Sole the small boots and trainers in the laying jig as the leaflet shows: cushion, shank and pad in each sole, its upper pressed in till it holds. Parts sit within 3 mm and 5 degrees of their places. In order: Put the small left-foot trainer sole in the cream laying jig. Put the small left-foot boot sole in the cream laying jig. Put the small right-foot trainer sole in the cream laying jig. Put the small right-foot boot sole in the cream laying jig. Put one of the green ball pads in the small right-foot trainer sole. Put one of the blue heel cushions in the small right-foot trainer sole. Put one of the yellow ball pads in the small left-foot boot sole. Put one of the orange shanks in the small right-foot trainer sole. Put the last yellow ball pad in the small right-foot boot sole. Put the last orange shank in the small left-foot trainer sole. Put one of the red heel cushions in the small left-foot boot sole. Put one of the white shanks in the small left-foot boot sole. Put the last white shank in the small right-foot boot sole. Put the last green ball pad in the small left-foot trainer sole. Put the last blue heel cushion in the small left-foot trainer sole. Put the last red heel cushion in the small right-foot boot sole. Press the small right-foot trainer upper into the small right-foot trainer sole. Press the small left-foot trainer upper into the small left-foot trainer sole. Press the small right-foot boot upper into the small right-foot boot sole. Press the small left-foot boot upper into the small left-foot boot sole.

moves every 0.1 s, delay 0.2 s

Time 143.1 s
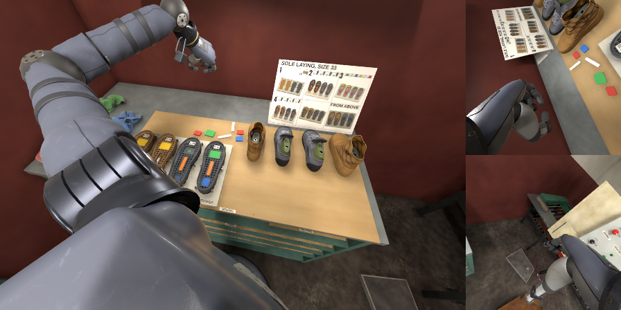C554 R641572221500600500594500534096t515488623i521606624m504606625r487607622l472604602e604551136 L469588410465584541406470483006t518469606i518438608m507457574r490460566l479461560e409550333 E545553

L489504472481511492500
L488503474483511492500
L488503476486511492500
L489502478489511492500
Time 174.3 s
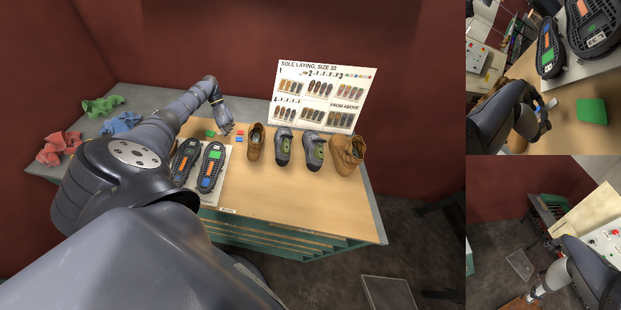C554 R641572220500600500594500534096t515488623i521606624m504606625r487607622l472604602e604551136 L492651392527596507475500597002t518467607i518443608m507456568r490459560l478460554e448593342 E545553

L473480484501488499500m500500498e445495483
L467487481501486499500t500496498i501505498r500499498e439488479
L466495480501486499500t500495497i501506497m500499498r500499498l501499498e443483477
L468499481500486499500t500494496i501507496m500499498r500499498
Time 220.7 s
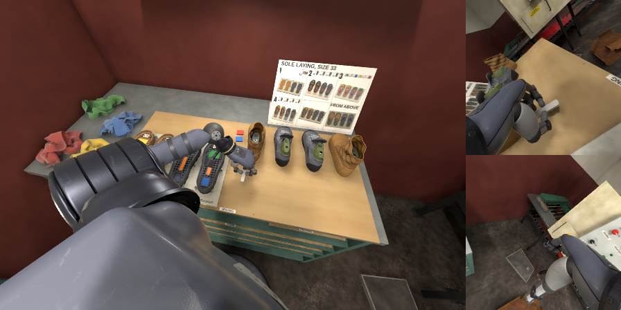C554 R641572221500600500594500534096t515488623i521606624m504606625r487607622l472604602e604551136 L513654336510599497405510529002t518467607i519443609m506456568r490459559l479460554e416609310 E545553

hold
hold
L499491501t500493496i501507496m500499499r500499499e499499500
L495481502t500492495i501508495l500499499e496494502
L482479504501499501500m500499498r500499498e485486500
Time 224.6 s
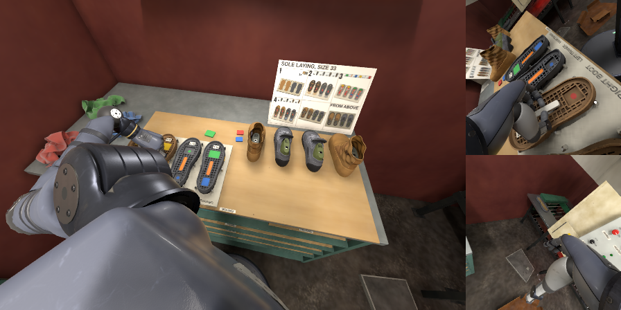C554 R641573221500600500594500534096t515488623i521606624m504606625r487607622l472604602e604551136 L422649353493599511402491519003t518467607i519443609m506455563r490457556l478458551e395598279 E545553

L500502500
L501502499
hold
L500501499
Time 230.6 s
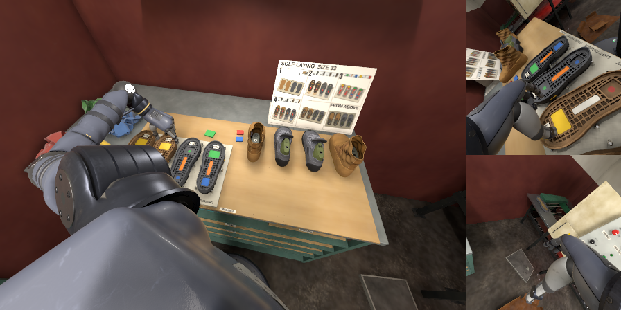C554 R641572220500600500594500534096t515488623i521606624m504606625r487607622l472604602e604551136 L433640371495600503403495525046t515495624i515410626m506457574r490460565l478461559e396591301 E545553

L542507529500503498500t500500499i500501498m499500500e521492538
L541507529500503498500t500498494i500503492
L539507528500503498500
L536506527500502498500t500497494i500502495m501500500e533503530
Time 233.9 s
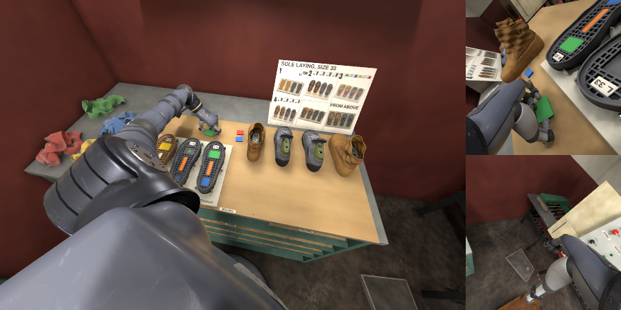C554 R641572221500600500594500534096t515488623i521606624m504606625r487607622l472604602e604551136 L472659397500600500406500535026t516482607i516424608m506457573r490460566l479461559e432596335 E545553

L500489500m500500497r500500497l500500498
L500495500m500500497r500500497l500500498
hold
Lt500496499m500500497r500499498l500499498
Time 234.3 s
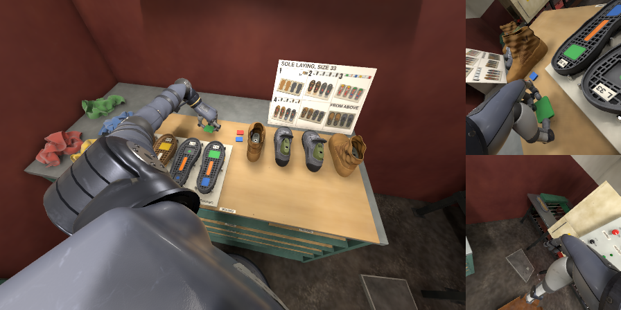C554 R641572221500600500594500534096t515488623i521606624m504606625r487607622l472604602e604551136 L472653398500600500406500535026t516481607i516424608m506457569r490460562l479461556e430594335 E545553

hold
L497498496501500500500
L493495488504499499500m500499499r499499499l500499499
L489492480506498499500
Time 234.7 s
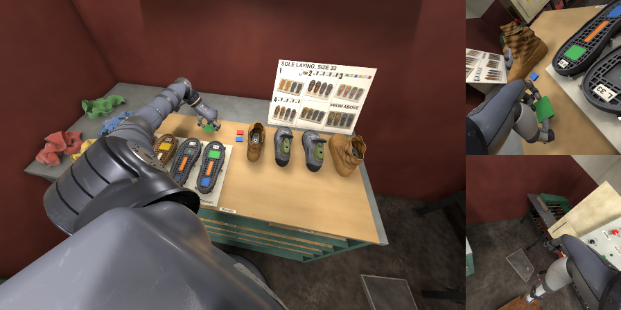C554 R641573221500600500594500534096t515488623i521606624m504606625r487607622l472604602e604551136 L472653398500600500406500535026t517481606i516424608m506456566r490460559l479460553e430594335 E545553

L487489475508497498500e459498470
L487488474508497498500r500499499e465506464
L485488472509497498500e473516457
L481487467511496498500e473519446
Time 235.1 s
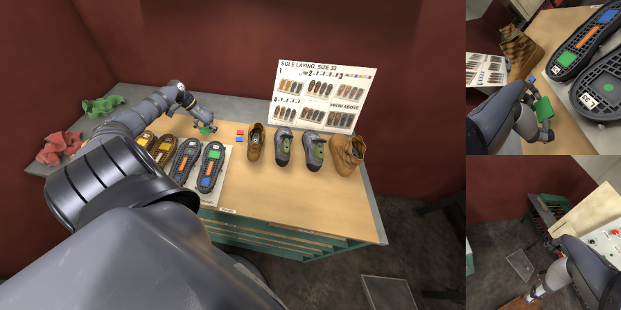C554 R641572220500600500594500534096t515488623i521606624m504606625r487607622l472604602e604551136 L468650390502600509405499532026t517481606i516424608m506456565r490459558l478459552e415593326 E545553

L476485461513495498500e473516437
L474483458514495499500
L476487461514495499500
L484503473509496500500
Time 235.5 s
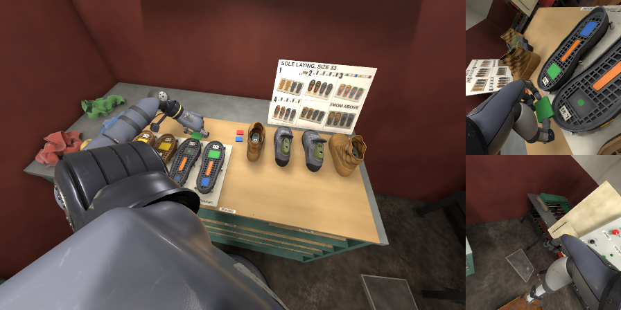C554 R641572220500600500594500534096t515488623i521606624m504606625r487607622l472604602e604551136 L460643376504596527403497526026t517481606i516424608m506456565r490458558l478459552e402600302 E545553

L492517486504498500500
L498520496
L500516500500500500500
L500508500
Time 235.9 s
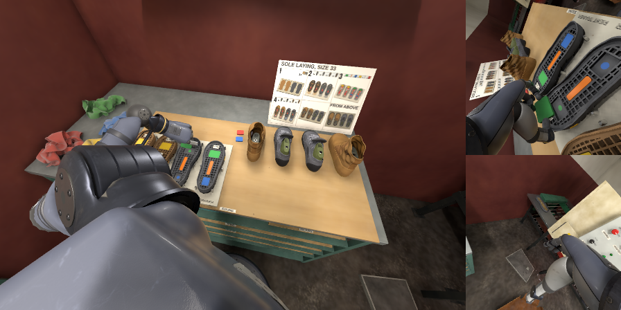C554 R641572221500600500594500534096t515488623i521606624m504606625r487607622l472604602e604551137 L452643365502591541402494519026t517481606i516425608m506456565r490458558l478459552e399604281 E545553

hold
hold
hold
L501503502499500499500
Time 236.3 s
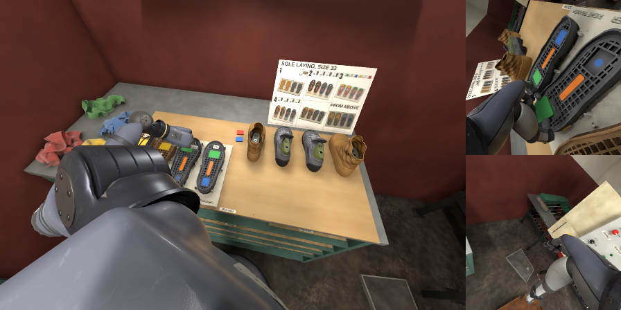C554 R641572220500600500594500534096t515488623i521606624m504606625r487607622l472604602e604551136 L452647364502591541402494519026t517481606i516425608m506456565r490458558l478459552e400605279 E545553

L500505503499501498500
L499504501
L500502500
hold
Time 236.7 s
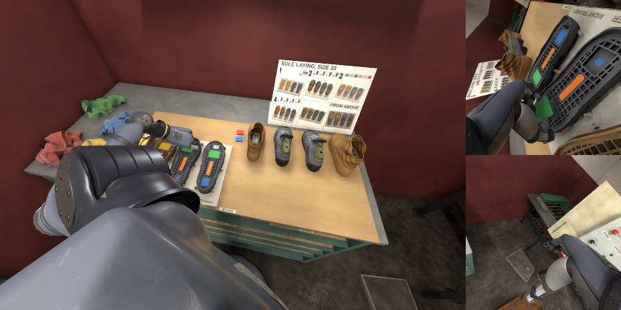C554 R641572221500600500594500534096t515488623i521606624m504606625r487607622l472604602e604551136 L452648365504591541402495520026t517481606i516425608m506456565r490458558l478459552e401606280 E545553

hold
hold
L499503500
L499505500500499500500
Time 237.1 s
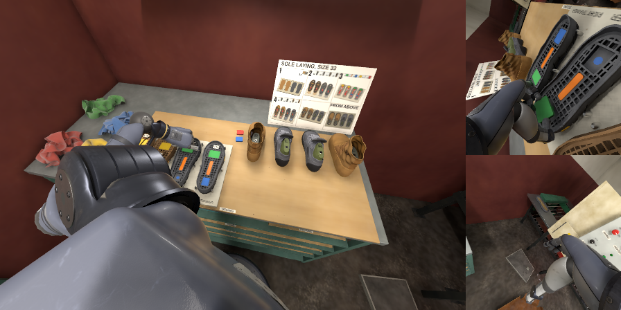C554 R641572221500600500594500534096t515488623i521606624m504606625r487607622l472604602e604551136 L453649365504591541402496520026t517481606i516425608m506456565r490458558l478459552e401606280 E545553

L500504500
L501501499
L502500499
L502500498
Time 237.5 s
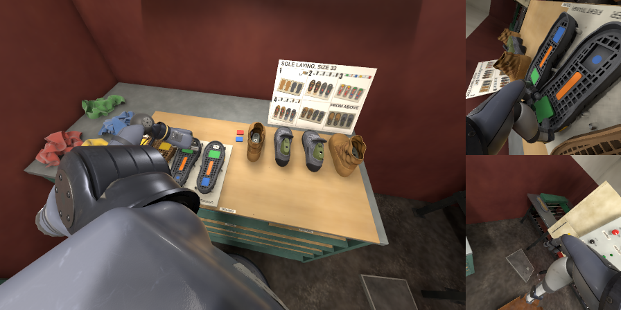C554 R641572221500600500594500534096t515488623i521606624m504606625r487607622l472604602e604551136 L452650365504591541402496519026t517481606i516425608m506456565r490458558l478459552e401606280 E545553

hold
Lt500497500i500503499
L501500500t500499500i500501500
Lt500501500i500499500
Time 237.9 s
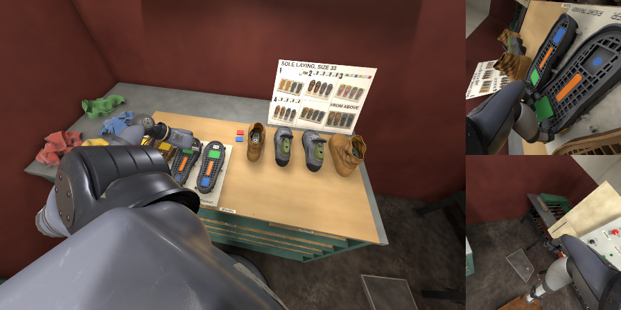C554 R641572221500600500594500534096t515488623i521606624m504606625r487607622l472604602e604551136 L453650364504591541402496519026t516481606i516425608m506456565r490458558l478459552e401607279 E545553

Lt500502500i500498500
L500500500t499503501i500497500
Lt500502501
Lt500501500m500500502r500501502l500501501
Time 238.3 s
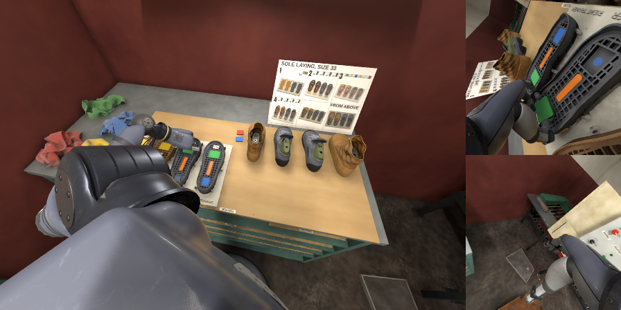C554 R641572221500600500594500534096t515488623i521606624m504606625r487607622l472604602e604551136 L453650364504591541402496519029t516484607i516423608m506456565r490458558l478459552e401607280 E545553

Lm500501505r500502503l501502503
Lm500500506r500503504l501502503
L500498500m500500506r500502503l500501505
L499495500m500500504r500500502l500500504
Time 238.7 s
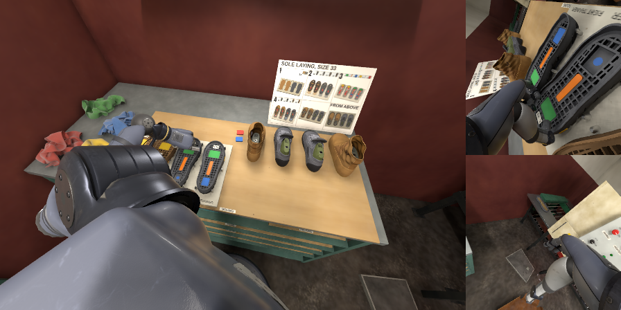C554 R641572221500600500594500534096t515488623i521606624m504606625r487607622l472604602e604551136 L453650365504591541402496519031t516484607i516421608m506456569r490460561l479461555e401607280 E545553

L499492500r500500502
L500492500m500500501r500500502
L501495500m500500501r500500502l500500501
hold
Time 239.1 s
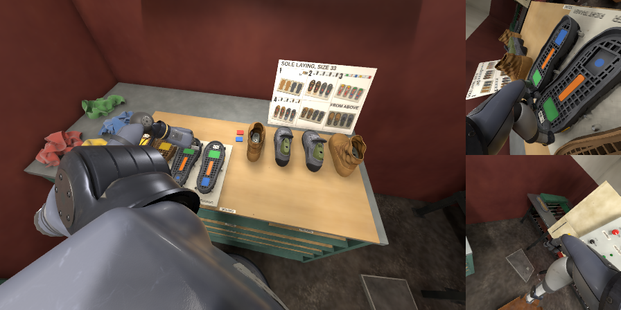C554 R641572221500600500594500534096t515488623i521606624m504606625r487607622l472604602e604551136 L453648364504591541402496519031t516484607i516421608m506456573r490461563l478461559e401606280 E545553

L500499500r500499501
Lr500499501
L500498500r500499501
L501491501
L504484502498497500500t500499500i500501500
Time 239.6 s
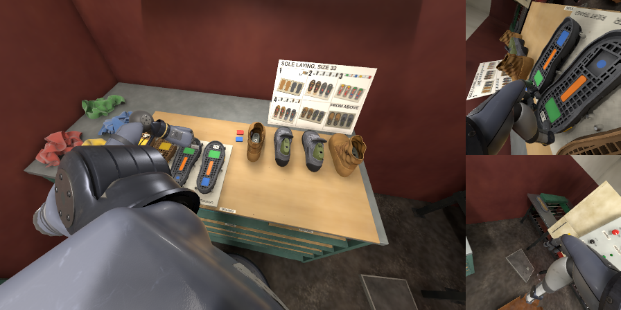C554 R641572221500600500594500534096t515488623i521606624m504606625r487607622l472604602e604551136 L453647364504591541402496519031t516484607i516421608m506456574r490460565l478461559e400606280 E545553

L514484505495488501500
L524487510492479501500
L531494514489474499500t500497500i500503499m500500499r500500499l501500499
L533501515489471497500t500499499i499500500m500500501r500500501l501500500
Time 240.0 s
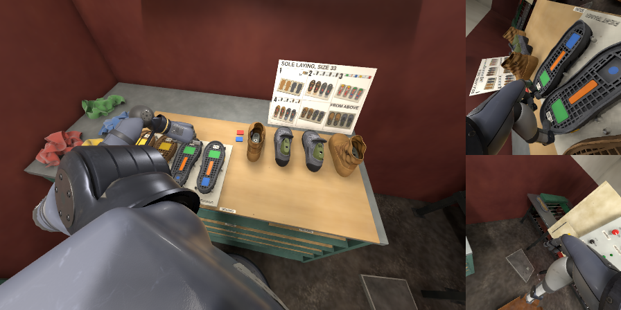C554 R641572221500600500594500534096t515488623i521606624m504606625r487607622l472604602e604551136 L456641366500593537401496511030t516484607i516422608m506456574r490460566l478461559e400605283 E545553

L532504515489471496500i500501500m500500501r500500501
L532503516489471495500
L531504515490470494500t500499500i500502500e528518520
L531505514491470493500i500501500e532521515
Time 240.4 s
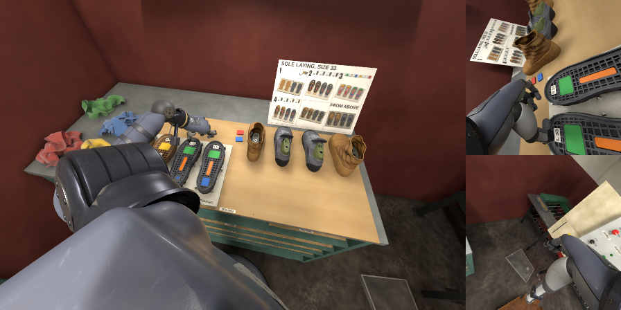C554 R641572220500600500594500534096t515488623i521606624m504606625r487607622l472604602e604551136 L469641371491598519405497470028t516482606i516423608m506456575r490460566l479461559e406608294 E545553

L532506514492471492500t500497500i500503499m500500498r500500499l500500499e534521512
L532505514493471491500t500498500i500502500m500500499l500500501e536521510
L530504514493471490500i500502500l500500499e538521506
L529503514494471490500m500500501l500500501
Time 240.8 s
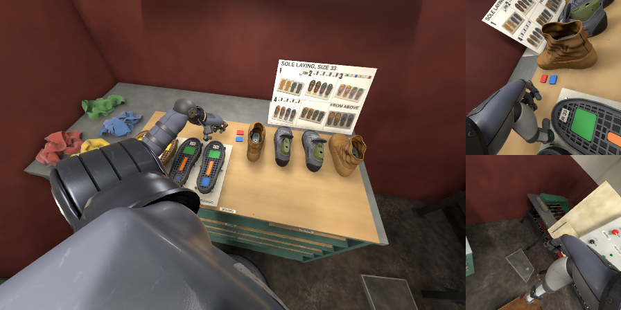C554 R641572221500600500594500534096t515488623i521606624m504606625r487607622l472604602e604551136 L485644378498600499431498428024t516481606i516426607m506456574r490460566l479461559e423618303 E545553

L530504513496471490500t500499500i500502500m500501500l500500499
L530506512498471489500i500501500m500500501l500500501
L528511511499473489500i500502500m500500499l500500499
L524517509499478491500i500499500m500499500l500500501
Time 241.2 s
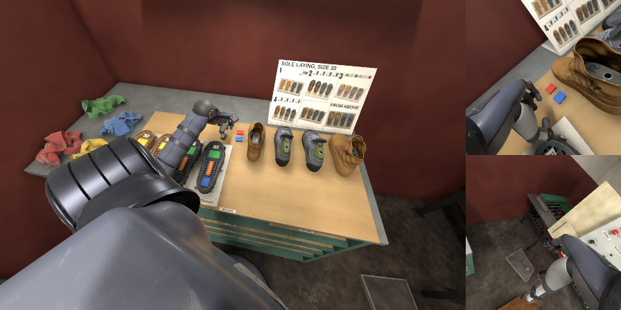C554 R641572221500600500594500534096t515488623i521606624m504606625r487607622l472604602e604551136 L498645383513599494464499407023t516479606i517427608m506457574r490460566l479461559e437625304 E545553

L514520505500487495500i500499500
L503520502i500499500m500500501
L498513500
L499504500500500500500
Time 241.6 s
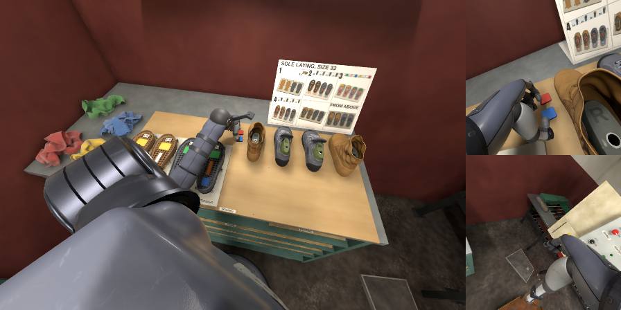C554 R641572221500600500594500534096t515488623i521606624m504606625r487607622l472604602e604551136 L508653387528596499496500400022t516479606i517427608m506456574r490460566l479461560e451631299 E545553

L500500500
hold
L500501500
L500507500
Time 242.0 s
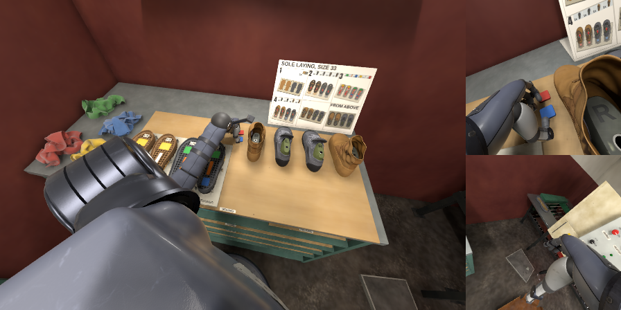C554 R641572221500600500594500534096t515488623i521606624m504606625r487607622l472604602e604551136 L508655387528596499496500400022t516479606i517427608m506456575r490460566l478461560e452631298 E545553

L501513501
L501513500
L500510498
L500506494
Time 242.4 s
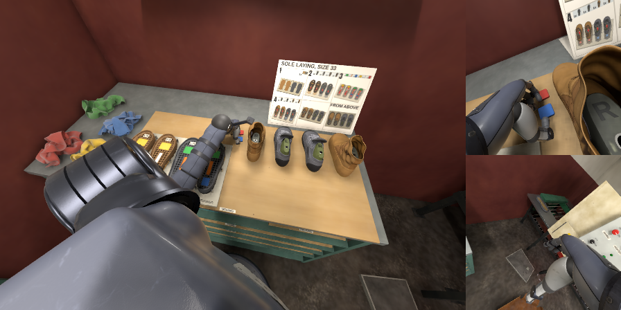C554 R641572221500600500594500534096t515488623i521606624m504606625r487607622l472604602e604551136 L508658388528596499496500400022t516479606i517427608m506456575r490460566l478461560e452631298 E545553

L500502492
L499501491
L499502492
L500502496
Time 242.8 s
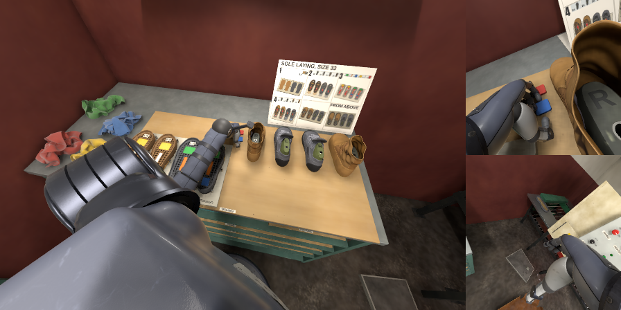C554 R641572221500600500594500534096t515488623i521606624m504606625r487607622l472604602e604551136 L508661386528596499496500400022t516479606i517427608m506456575r490460566l478461560e452632295 E545553

L500501499
hold
Lt501495500i500505500
hold
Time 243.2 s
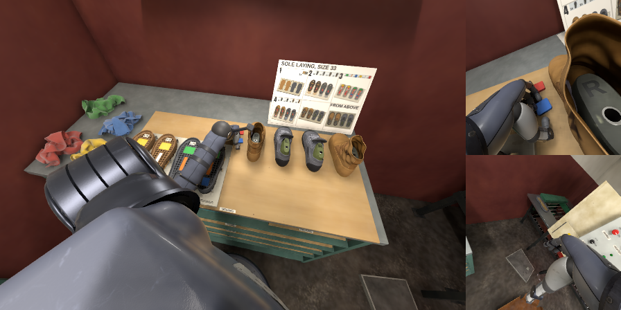C554 R641572221500600500594500534096t515488623i521606624m504606625r487607622l472604602e604551136 L508662383528596499496500400022t516479606i517427608m506456575r490460566l478461560e451632293 E545553

Li501505500
Li501505500
Lt500499500i500505500
Lt500498500i500505500
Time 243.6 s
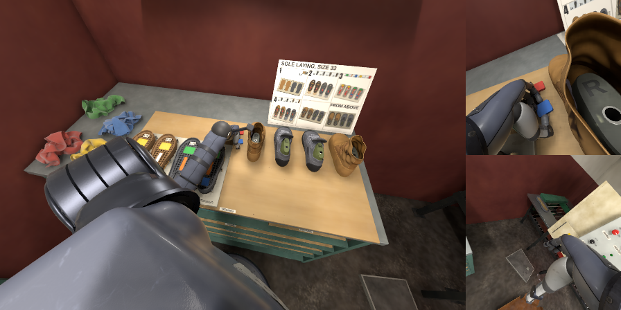C554 R641572221500600500594500534096t515488623i521606624m504606625r487607622l472604602e604551136 L508661383528596499496500400015t517474606i517433608m506456575r490460566l478461560e451632293 E545553

Lt500501499i500501499m500500499l500500499
Lt500498499i500503498m500500497r500500498l501500497
Lr500500497
Lt501496499i501504499m500500497r500500497l501500497
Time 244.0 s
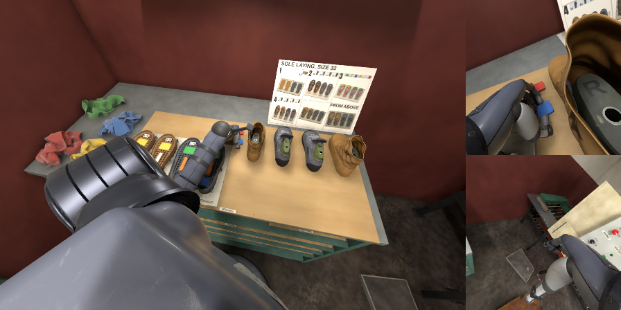C554 R641572221500600500594500534096t515488623i521606624m504606625r487607622l472604602e604551136 L508661383528596499496500400013t517474607i517435608m506456574r490460566l478461560e451632293 E545553

L500498500m500500497r500500497l500500497
L500494500m500500497r500500497
L500489500t500497498m500500497r500500497l500499498
L500485500
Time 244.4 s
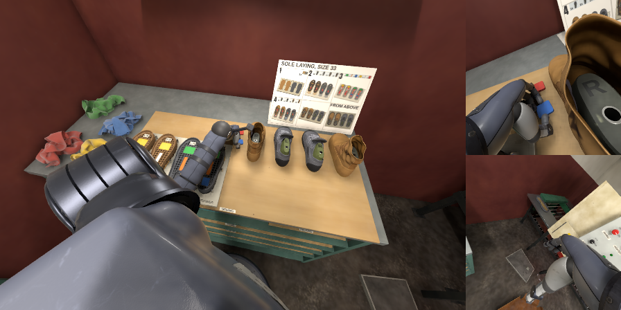C554 R641572221500600500594500534096t515488623i521606624m504606625r487607622l472604602e604551136 L508661383528596499496500400013t518473607i518435608m506456570r490460562l479461556e451632293 E545553

L500484500m500500497r500499498l500499498
L500485500
L500489501
Lm500499498r499499499l500499499
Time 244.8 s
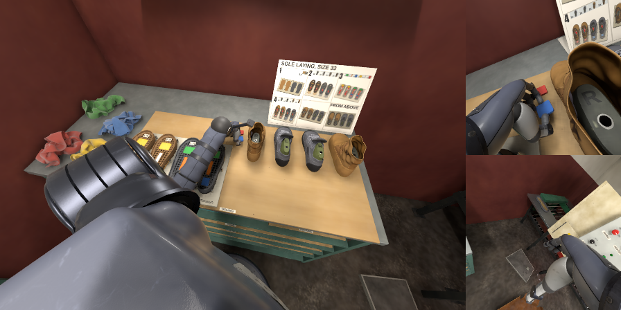C554 R641572221500600500594500534096t515488623i521606624m504606625r487607622l472604602e604551136 L508654383528596499496500400012t518473607i518435608m506456566r490459559l479460553e451632295 E545553

L499499500
hold
hold
L499490499
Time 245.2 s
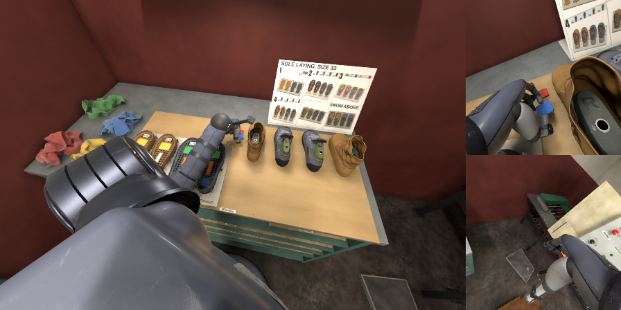C554 R641572221500600500594500534096t515488623i521606624m504606625r487607622l472604602e604551136 L508652383528596499496500400013t518473607i518435608m506455564r490459558l478459552e451632296 E545553

L496479497500503501500
L486475488501513503500
L475478477502523506500
L468486472503529507500
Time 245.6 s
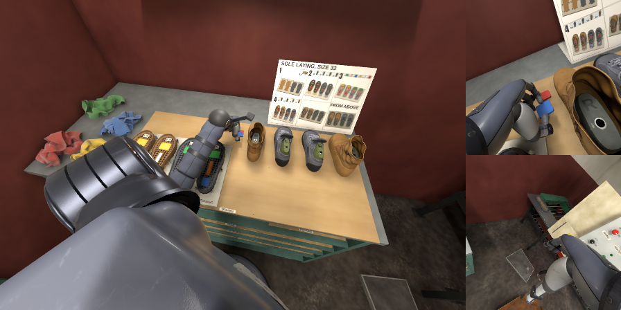C554 R641573220500600500594500534096t515488623i521606624m504606625r487607622l472604602e604551136 L505645381525597497488501401013t518473607i518435608m506455564r490458558l478459552e446630297 E545553

L465495470503531508500
L464499468504532508500
L464500467505533507500
L464500467506533506500
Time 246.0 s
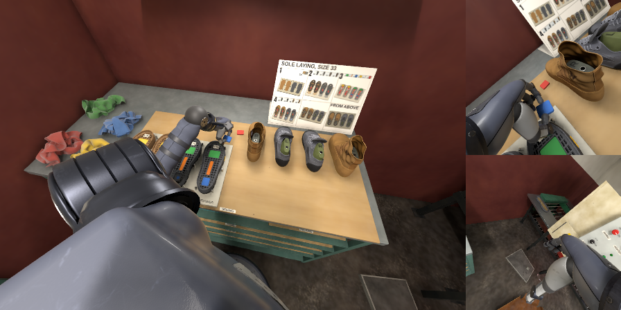C554 R641572221500600500594500534096t515488623i521606624m504606625r487607622l472604602e605551136 L492641370513599495450502413013t518473607i518435608m506455564r490458558l478459552e429625295 E545553

L463501466507533505500e460474470
L462501467508533503500e466474467
L461501468508533503500e471474467
L460502467508532502500
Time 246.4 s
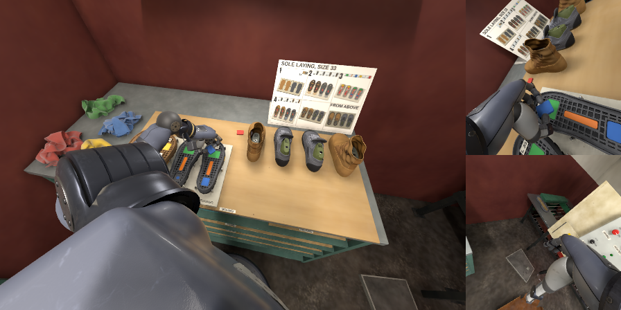C554 R641572221500600500594500534096t515488623i521606624m504606625r487607622l472604602e604551136 L475642355503600502414503449013t518473607i518435608m506455564r490458558l478459552e408613284 E545553

L461502467508532501500
L461501467508532500500e492488467
L463501469508531499500e502499469
L469503474506526499500e508506476
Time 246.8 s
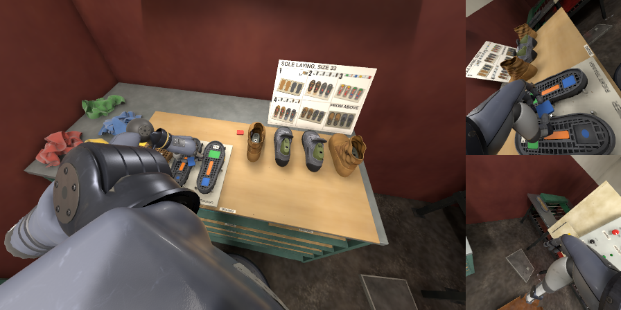C554 R641573221500600500594500534096t515488623i521606624m504606625r487607622l472604602e604551136 L458642341504599514400504496013t518473607i518435608m506455564r490458558l478459552e397602269 E545553

L477506481504519499500e507505485
L488511491502511499500e504504493
L496514498
L499510500
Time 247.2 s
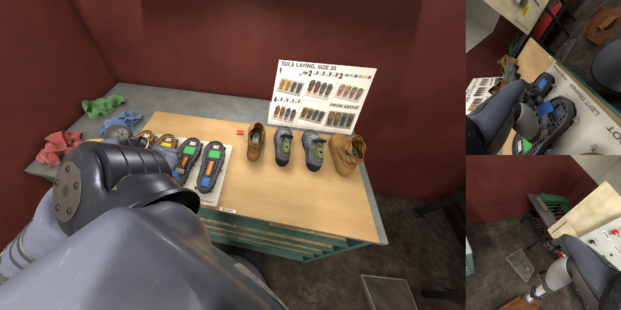C554 R641572221500600500594500534096t515488623i521606624m504606625r487607622l472604602e604551137 L447643331512597521405505531013t518473607i518435608m506455564r490458558l478459552e399603258 E545553

hold
hold
hold
L501502501499499500500
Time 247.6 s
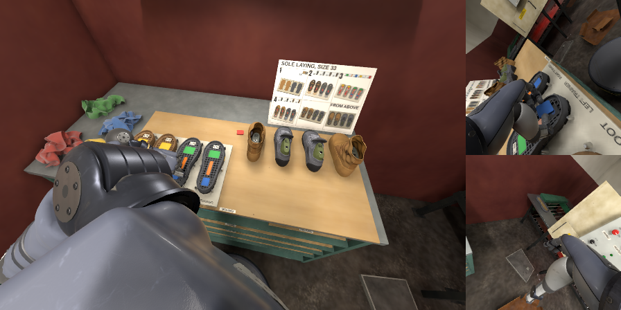C554 R641572220500600500594500534096t515488623i521606624m504606625r487607622l472604602e604551136 L446647331513597520406505532013t518473607i518435608m506455564r490458558l478459552e400604257 E545553

L502504502498498500500
L501505502498499500500t499498499r500499500
L500504501
hold
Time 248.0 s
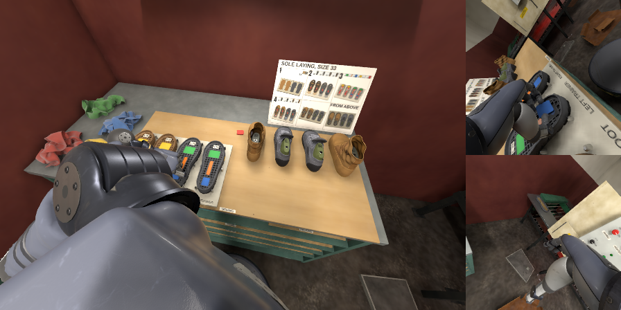C554 R641572221500600500594500534096t515488623i521606624m504606625r487607622l472604602e604551136 L447648331512598518405506531013t518473607i518435608m506455564r490458557l478459552e400605258 E545553

hold
hold
L500501500499501497500
L499503500498501495500
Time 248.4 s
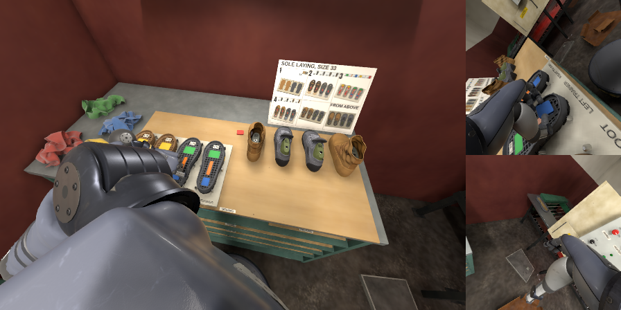C554 R641572221500600500594500534096t515488623i521606624m504606625r487607622l472604602e604551136 L447649332512598518405506531013t517473607i518435608m506455564r490458558l478459552e401605258 E545553

L498503500
L498502501499500499500
L499502500
L500501500
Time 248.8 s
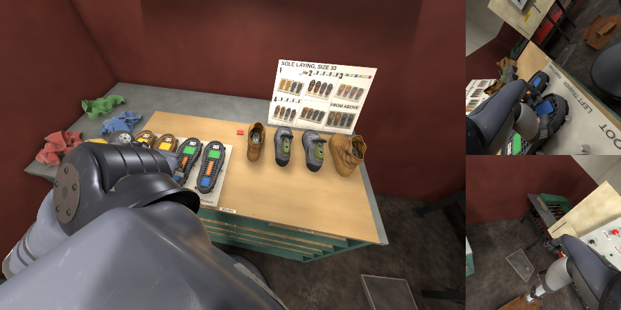C554 R641572221500600500594500534096t515488623i521606624m504606625r487607622l472604602e604551136 L446650332517597516406511531013t517473607i518435608m506455564r490458558l478459552e401605259 E545553

hold
L500500499
hold
hold
Lt500499500i500501500
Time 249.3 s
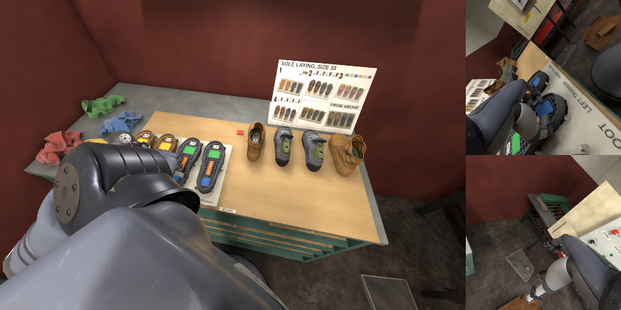C554 R641572221500600500594500534096t515488623i521606624m504606625r487607622l472604602e604551136 L446650331517597516406511531013t517473607i518435608m506455564r490458558l478459552e401605259 E545553

Lt500501500i500499500
Lt500503500i500498500
Lt500504500i500496500
hold
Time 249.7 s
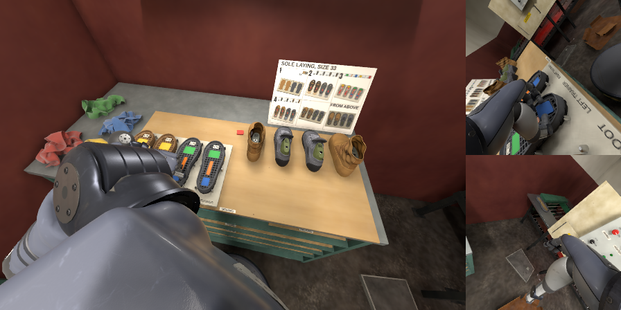C554 R641572221500600500594500534096t515488623i521606624m504606625r487607622l472604602e604551136 L446650331517597516406511531013t517473607i518434608m506455564r490458558l478459552e401605259 E545553

hold
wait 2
L500498500
L501495500t500502501
L501493500t500499500m500501503r500500502l500500502
